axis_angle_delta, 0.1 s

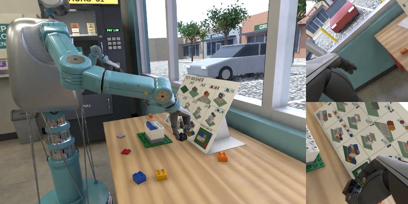R 431 -584 76, 0 -1 -100, 97 22 -1, 14, tips 15 26 124, 15 67 125, 6 43 68. L 396 103 242, 0 0 -100, -100 0 0, 96, tips 15 12 123, 21 -106 124, 4 -106 125. Base. Camera 24 -1159 385, 44 87 -24, 88 -47 -7

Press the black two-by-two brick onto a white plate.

right position: -0.7 3.8 3.5; rotation: 0.08 -0.06 -1.00 5.0; gripper: 0.0; thumb: 0.2 2.0 -0.6; index: 0.3 -2.0 -0.7; middle: 0.0 0.0 -0.2
left position: 0.0 0.0 0.0
base: 0.0 0.0 0.0
